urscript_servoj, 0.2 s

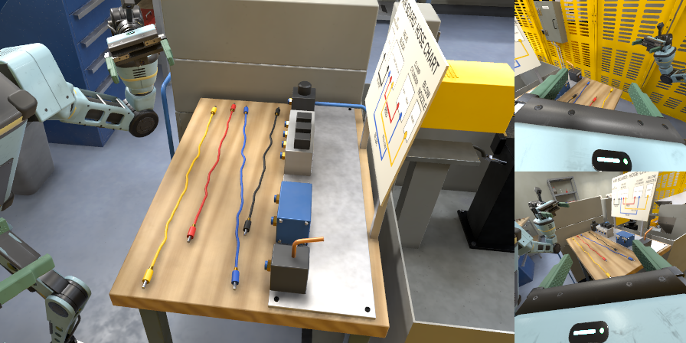R joints 72 28 -6 125 -84 69 -20, 471 -105 258, 22 97 -7, 97 -22 6, 110. L joints 50 48 53 138 -70 85 -10, 358 338 307, 70 -70 -14, -71 -67 -20, 110. Torso joints 294. Base. Camera 920 -319 700, -32 71 -63, 91 41 1
servoj([1.2598, 0.4818, -0.1069, 2.1819, -1.4691, 1.2112, -0.3545]) # right
rq_move(0) # right
servoj([0.8692, 0.8318, 0.9312, 2.4067, -1.2188, 1.4764, -0.1694]) # left
rq_move(0) # left
set_torso([0.294])
set_base([0.000, 0.000, 0.0000])

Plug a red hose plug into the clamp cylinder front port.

servoj([1.2610, 0.4818, -0.1066, 2.1818, -1.4684, 1.2115, -0.3538]) # right
servoj([0.9362, 0.8585, 0.7872, 2.3670, -1.2196, 1.4627, -0.2075]) # left
set_base([0.000, 0.000, 0.0001])
